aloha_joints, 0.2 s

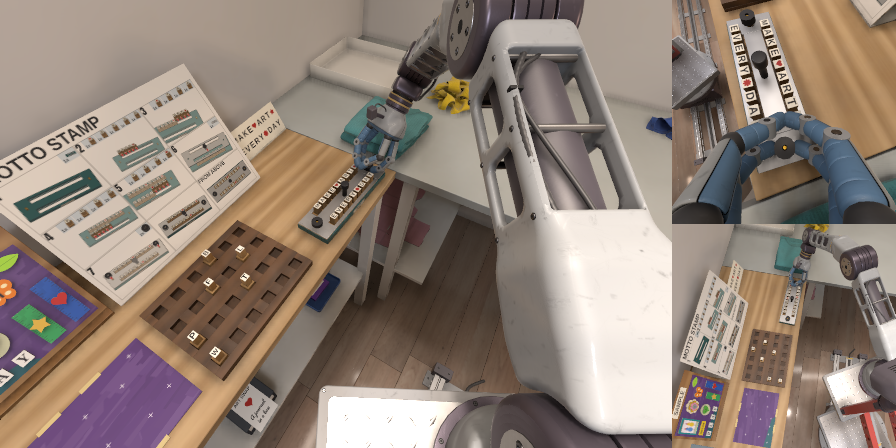R joints -3 65 62 27 78 -52, 899 143 30, -39 42 -82, 73 68 0, 0, tips 18 -3 146, 18 6 146, -18 17 145, -18 -16 145. Torso joints 430. Base. Head 2 52. Camera 278 193 578, 61 2 -79, 4 -100 0
[-0.051, 1.143, 1.084, 0.470, 1.363, -0.901, 0.00, 0.018, -0.003, 0.146, 0.018, 0.006, 0.146, -0.018, 0.017, 0.145, -0.018, -0.016, 0.145, 0.430, 0.000, 0.000, 0.000, 0.040, 0.910]

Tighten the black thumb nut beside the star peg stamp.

[-0.031, 1.097, 1.188, 0.549, 1.253, -0.821, 0.00, 0.018, 0.020, 0.131, 0.018, -0.025, 0.125, -0.018, -0.013, 0.129, -0.018, 0.015, 0.128, 0.430, 0.000, 0.000, 0.000, 0.042, 0.910]
